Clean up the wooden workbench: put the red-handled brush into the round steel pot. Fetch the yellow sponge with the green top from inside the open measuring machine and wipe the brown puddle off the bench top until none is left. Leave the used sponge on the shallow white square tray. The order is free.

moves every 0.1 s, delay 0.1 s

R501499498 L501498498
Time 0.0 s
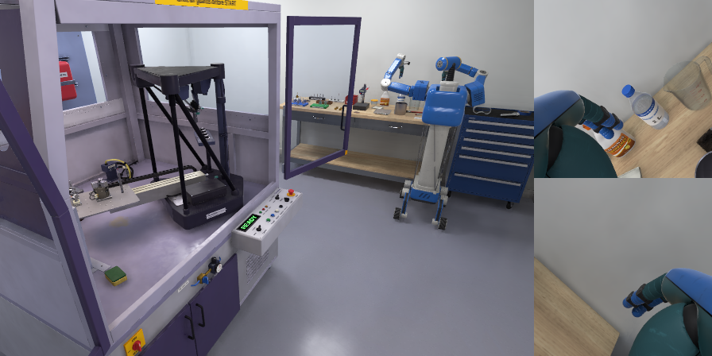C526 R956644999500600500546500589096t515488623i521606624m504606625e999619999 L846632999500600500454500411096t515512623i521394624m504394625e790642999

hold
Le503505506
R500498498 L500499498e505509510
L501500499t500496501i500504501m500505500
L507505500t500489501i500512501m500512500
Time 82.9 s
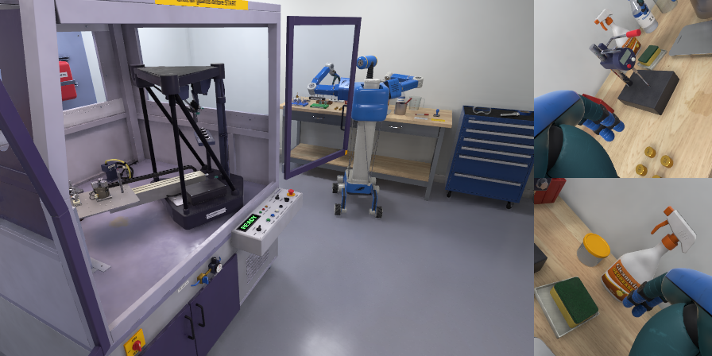C526 R824681999500600499534501594096t515488623i522606624m504606625e868637999 L684654999500600500419500441096t515509624i521397625m504398625e613655999

done
